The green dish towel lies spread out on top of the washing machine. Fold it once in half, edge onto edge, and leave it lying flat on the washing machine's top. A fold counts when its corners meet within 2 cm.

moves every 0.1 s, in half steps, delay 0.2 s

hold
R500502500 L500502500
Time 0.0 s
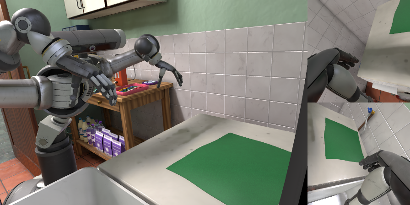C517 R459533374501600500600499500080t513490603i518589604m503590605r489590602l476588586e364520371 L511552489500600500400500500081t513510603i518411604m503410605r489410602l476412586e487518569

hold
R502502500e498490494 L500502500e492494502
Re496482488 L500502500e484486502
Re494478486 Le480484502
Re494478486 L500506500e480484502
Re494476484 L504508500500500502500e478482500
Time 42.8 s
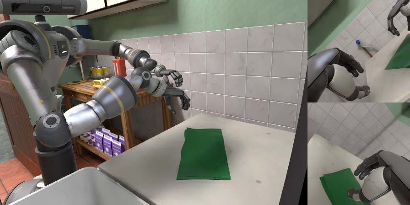C517 R516567449525596511589472536027t512519604i518559606m504559605r489559602l477561591e427554385 L519560511537583458444556562027t512480604i518441605m503441605r490441602l477439592e438512597

R484498460
R476496438
R468494424
R465492414500498500500
R465492410
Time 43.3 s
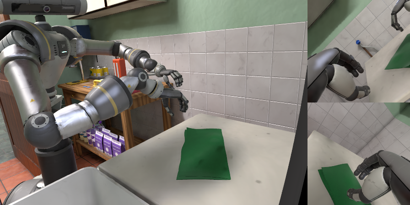C517 R512566438526596511589472536027t512519604i518559606m504559605r489559602l477561591e419549375 L519560511537583458444556562027t512480604i518441605m503441605r490441602l477439592e438512597

R465492406e434430436
R463492406500498500500e434418440
R463492408e436410446
R463494408
R465494412500498500500
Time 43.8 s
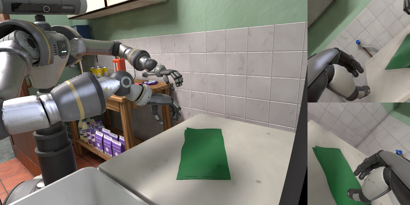C517 R502564413526596511588472538027t512519604i518559606m504559605r489559602l477561591e401529358 L519560511537583458445556562027t512480604i518441605m503441605r490441602l477439592e438512597

R466494418
R470494428
R476494440500498502500
R482496452
R486498464
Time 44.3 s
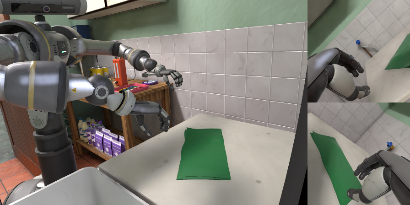C517 R493562390526596511588472539027t512519604i518559606m504559605r489559602l477561591e392500352 L519560511537583458445556562027t512480604i518441605m503441605r490441602l477439592e438512597

R492498480
hold
hold
hold
hold
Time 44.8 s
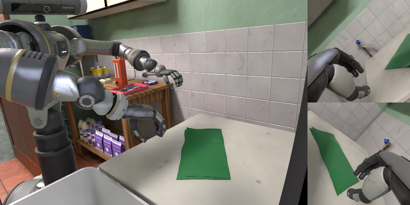C517 R491562384525596511588473539027t512519604i518559606m504559605r489559602l477561591e391495352 L519560511537583458444556562027t512480604i518441605m503441605r490441602l477439592e438512597

hold
hold
hold
hold
hold
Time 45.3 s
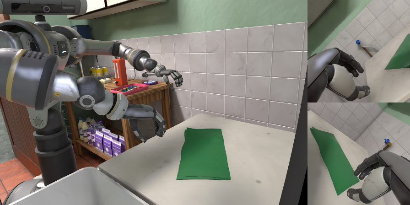C517 R491562384525596511588473539027t512519604i518559606m504559605r489559602l477561591e391495352 L519560511537583458445556562027t512480604i518441605m503441605r490441602l477439592e438512597

hold
hold
hold
hold
hold
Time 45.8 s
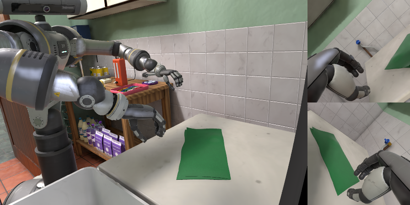C517 R491562384525596511588473539027t512519604i518559606m504559605r489559602l477561591e391495352 L519560511537583458445556562027t512480604i518441605m503441605r490441602l477439592e438512597

done
